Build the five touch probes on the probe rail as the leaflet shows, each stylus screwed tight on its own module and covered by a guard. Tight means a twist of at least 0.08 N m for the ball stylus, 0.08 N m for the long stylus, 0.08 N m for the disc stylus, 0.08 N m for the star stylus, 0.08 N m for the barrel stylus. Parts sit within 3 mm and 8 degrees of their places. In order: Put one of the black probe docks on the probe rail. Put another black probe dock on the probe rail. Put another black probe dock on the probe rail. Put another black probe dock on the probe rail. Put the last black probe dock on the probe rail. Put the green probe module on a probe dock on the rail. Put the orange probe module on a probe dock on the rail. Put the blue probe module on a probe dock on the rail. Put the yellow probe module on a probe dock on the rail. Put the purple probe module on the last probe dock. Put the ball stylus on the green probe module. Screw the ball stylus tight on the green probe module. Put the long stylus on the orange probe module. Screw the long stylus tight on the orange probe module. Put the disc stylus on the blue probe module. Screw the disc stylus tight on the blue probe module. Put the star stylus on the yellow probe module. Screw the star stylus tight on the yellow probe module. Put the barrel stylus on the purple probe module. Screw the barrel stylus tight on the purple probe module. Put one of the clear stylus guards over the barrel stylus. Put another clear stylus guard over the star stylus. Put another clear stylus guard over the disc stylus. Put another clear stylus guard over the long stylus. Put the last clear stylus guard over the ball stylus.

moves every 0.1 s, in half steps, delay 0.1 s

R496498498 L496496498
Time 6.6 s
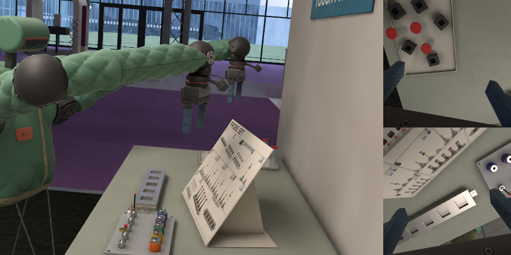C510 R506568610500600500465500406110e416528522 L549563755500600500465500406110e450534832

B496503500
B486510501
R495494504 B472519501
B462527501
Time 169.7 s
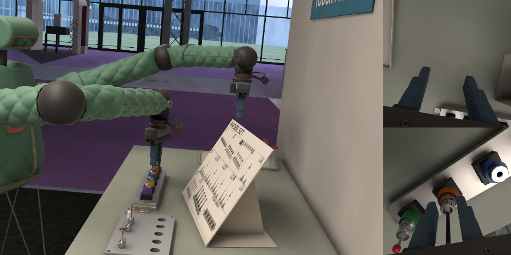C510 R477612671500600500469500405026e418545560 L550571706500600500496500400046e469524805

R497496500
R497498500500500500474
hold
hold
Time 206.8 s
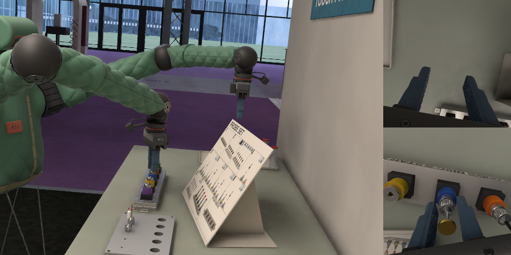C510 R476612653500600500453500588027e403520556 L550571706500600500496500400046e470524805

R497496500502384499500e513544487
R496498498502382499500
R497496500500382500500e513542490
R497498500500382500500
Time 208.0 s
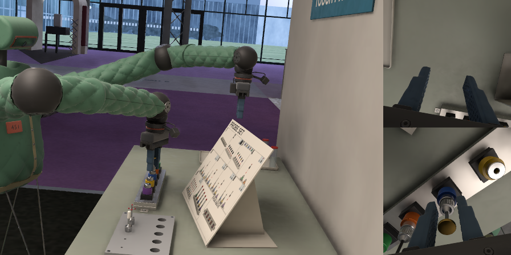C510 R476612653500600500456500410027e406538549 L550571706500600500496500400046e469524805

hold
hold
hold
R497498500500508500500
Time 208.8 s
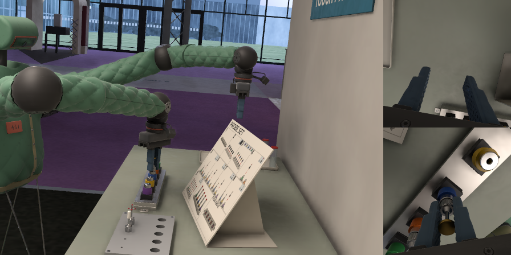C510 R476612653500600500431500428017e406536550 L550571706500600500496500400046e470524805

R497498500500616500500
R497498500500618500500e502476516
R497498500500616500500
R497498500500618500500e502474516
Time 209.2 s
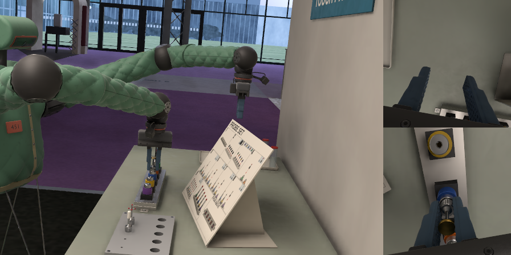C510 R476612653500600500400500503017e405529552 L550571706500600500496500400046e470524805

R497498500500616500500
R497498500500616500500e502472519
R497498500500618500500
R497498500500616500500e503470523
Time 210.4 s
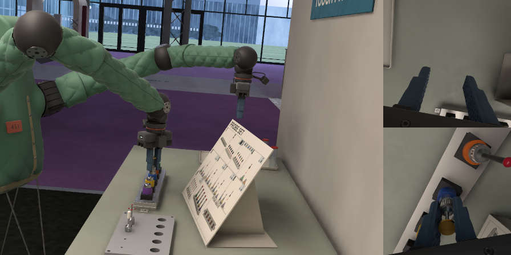C510 R476613653500600500583500556017e400503566 L550571706500600500496500400046e470524805

R497498500500618500500e501456550
R499498498502610499500
R498498497500572500500
R498498497500530500500
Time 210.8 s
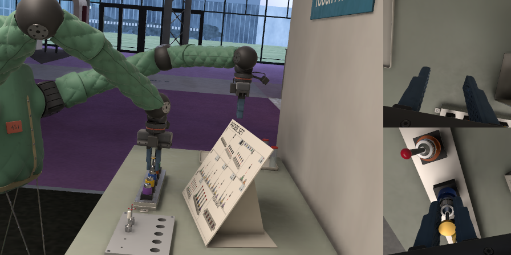C510 R476613653500600500598500479017e398492576 L550571707500600500496500400046e470525805

hold
hold
R498498497500502500517
hold
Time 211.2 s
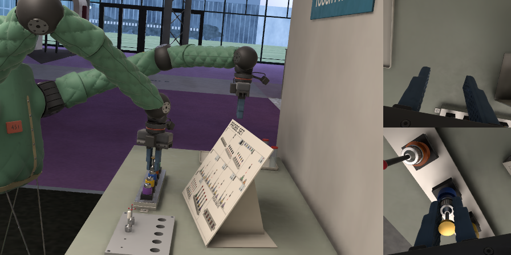C510 R476613653500600500594500467017e398490577 L550571706500600500496500400046e470524804

hold
hold
R497494500
R497482500500492500500
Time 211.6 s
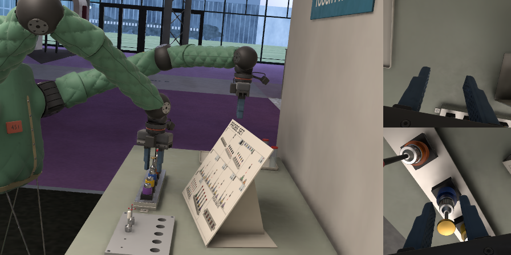C510 R476613652500600500594500466034e398490577 L550571706500600500496500400046e470524805

R497468500500480500500
R497446500500464500500
R498428494500448500500
R496422473502436499500
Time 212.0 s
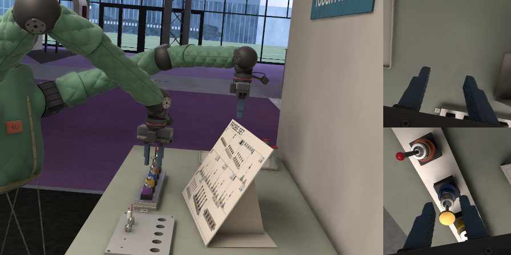C510 R476607653500600500598500479034e396490575 L550571706500600500496500400046e470524805

R493434447500430500500
R489450419500428500500
R490464401500426500500e462546417
R488480392500428500500e460552417
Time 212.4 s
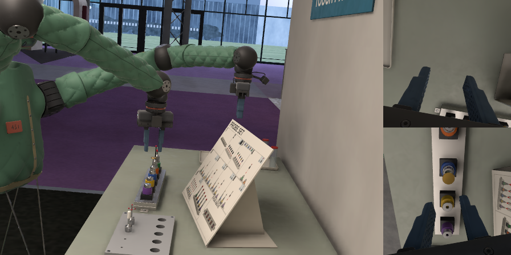C510 R475594643500600500596500527034e388495561 L550571706500600500496500400046e470524804

R488490389500428500500e462558420
R488498392500428500500e463562425
R490502388499426498500e461562429
R487510388499426498500e462564433
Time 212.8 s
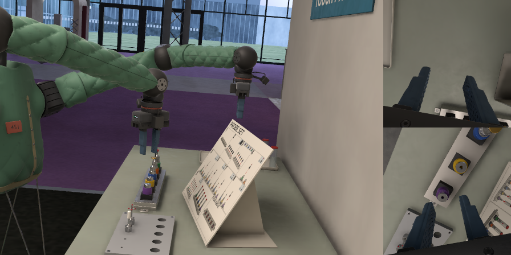C510 R473591621500600501570500571034e376504544 L550571706500600500496500400046e470525805

R488514389500428500500e463562440
R488518392500428500500e465562446
R489524393500428500500e465560453
R489528396499428498500
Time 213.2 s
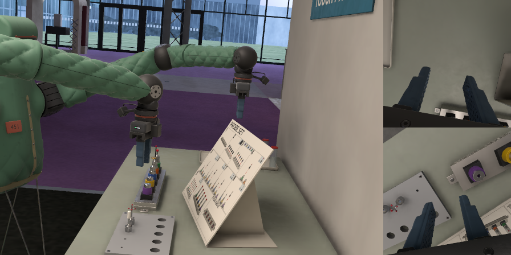C510 R471594597500600501524499597034e365516530 L550571706500600500496500400046e470525805

R489536396499428498500
R490544403499428498500
R490554413498428501500e483552472
R494558441498434501500
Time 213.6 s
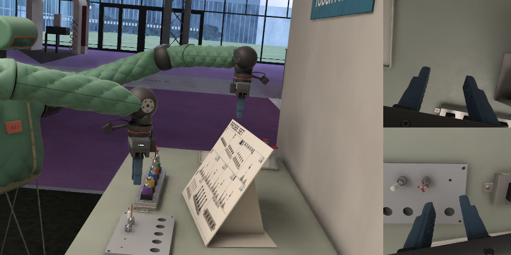C510 R469602576500600501473499596034e356529521 L550570706500600500496500400046e470525805

R495556468500440500500
R497544490499456498500
R499526498499474498500
R498512504500488500500
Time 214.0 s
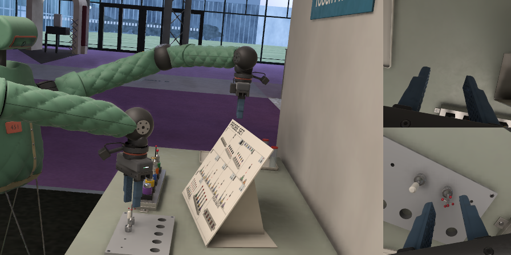C510 R468614567500600500436500577034e353536517 L550571706500600500496500400046e470525805

hold
hold
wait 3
R500496503
hold
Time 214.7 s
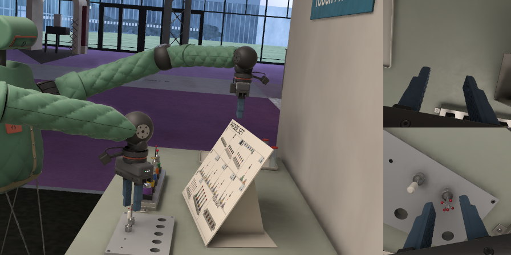C510 R468616568500600500432500574034e354537517 L550571706500600500496500400046e470525805

hold
hold
R497514502
R497532502499498498500
R498544501e524516504
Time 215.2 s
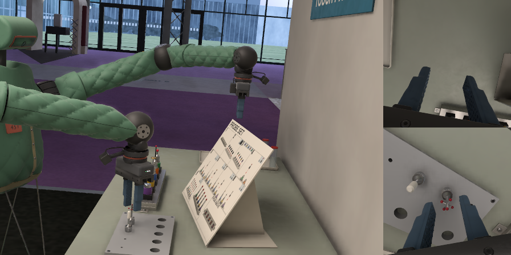C510 R468617568500600500432500574034e354538517 L550570706500600500496500400046e470525805

R498544501e524514504
R498530501
R498516501500500500466
hold
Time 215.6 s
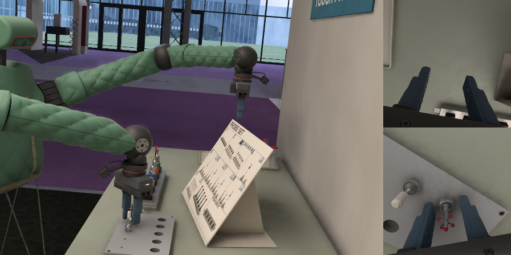C510 R468626568500600500432500573034e356540517 L550571706500600500496500400046e470524805

hold
hold
hold
R498486501
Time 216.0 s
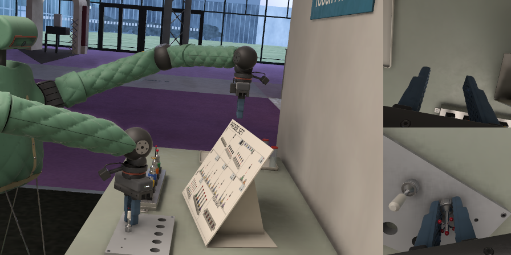C510 R468626568500600500432500573016e356541517 L550570706500600500496500400046e470524805

R498470504500498500500
R499448518500490500500
R501432537500480500500
R504430563500462500500e536470523
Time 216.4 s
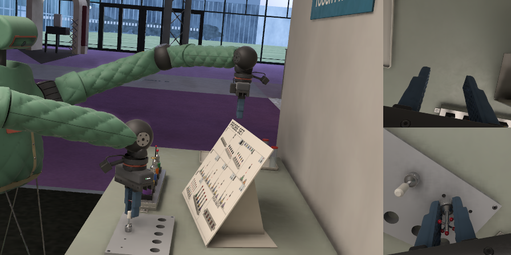C510 R469620570500600500428500570016e355539517 L550570706500600500496500400046e470524805

R507438586500448500500e549470530
R508450601500436500500e563478534
R510460602500430500500e566486535
R508470603500428500500e570490536
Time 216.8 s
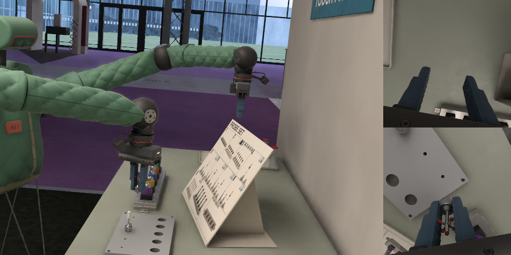C510 R471608588500600500407500537016e362533522 L550571706500600500496500400046e470525805

R508476606500428500500e572492540
R508480606500430500500e575496543
R509486608500430500500e576500544
R509494608500428500500e577504546
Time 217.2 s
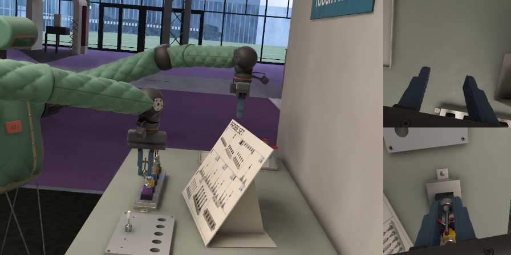C510 R473604610500600499401500486016e375529529 L550571706500600500496500400046e470525805

R507498605500428500500e577506549
R505506590501434502500e569516542
R505510570503442500500e557522534
R502514542502458499500
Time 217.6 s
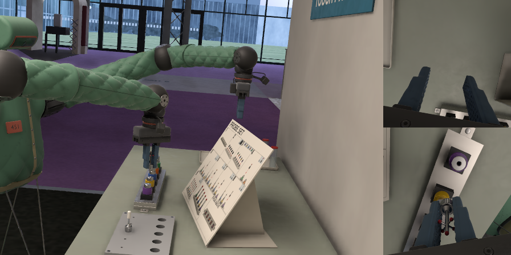C510 R475605630500600499420499440016e389529538 L550571707500600500496500400046e470525805

R498512520502474499500
R495508507
hold
R497498500500500500500
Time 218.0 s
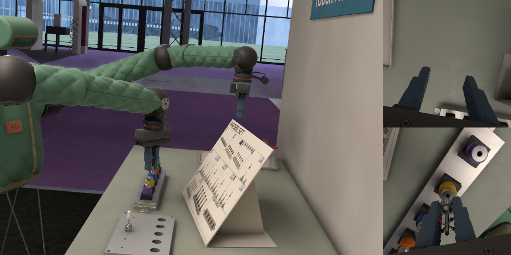C510 R475607635500600500431500428016e393531540 L550571706500600500496500400046e470524805

hold
R499500498
R499508496
R496516495
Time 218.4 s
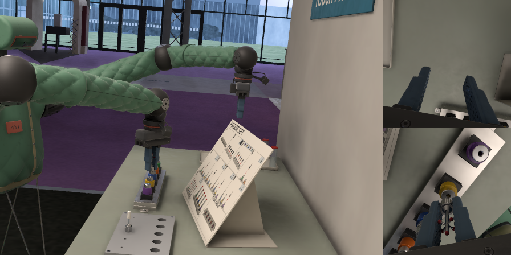C510 R476607635500600500431500428016e393531541 L550571707500600500496500400046e469524805

R496518495
R498514497
R497510500
R497508500499506498500
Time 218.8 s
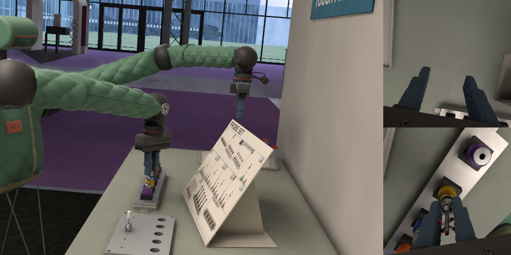C510 R475611634500600500431500428016e394533540 L550571706500600500496500400046e470524805

R497504500499542498500e510498510
R497502500500580500500
R499502498500602500500e508484514
R499502498500606500500
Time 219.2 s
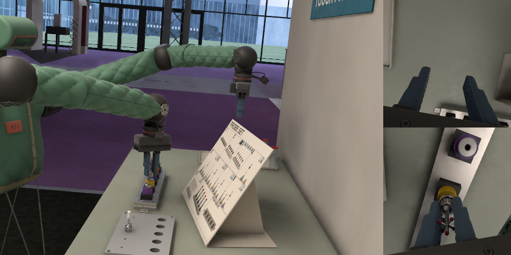C510 R475612634500600500409500458016e394532541 L550571707500600500496500400046e470524805

R497502500500608500500e507478515
R496502498500608500500
R496502498500608500500e505478516
R496502498500610500500
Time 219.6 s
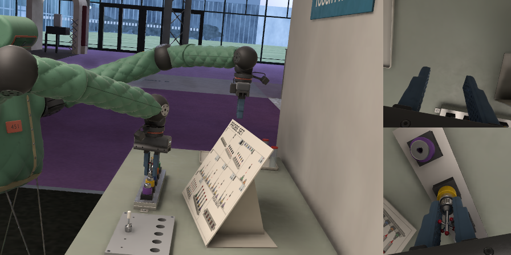C510 R476612634500600500405500533016e393526543 L550571706500600500496500400046e470524805

R497502500500608500500
R497502500500606500500e509476521
R497502500500608500500
R497502500500608500500e507470525
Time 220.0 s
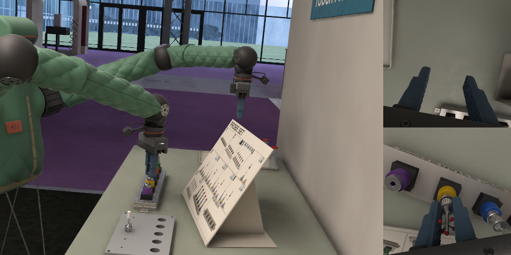C510 R476612634500600500454500589016e392520546 L550571706500600500496500400046e470525805

R496502498500608500500
R496502498500608500500
R497502500500608500500e510470528
R497502500500608500500
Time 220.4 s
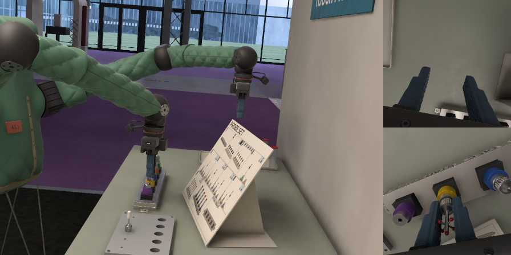C510 R476612634500600500529500596016e391512550 L550571707500600500496500400046e470525805

R496502501500608500500
R497502500500610500500e507466535
R497502500500608500500
R497502500500606500500
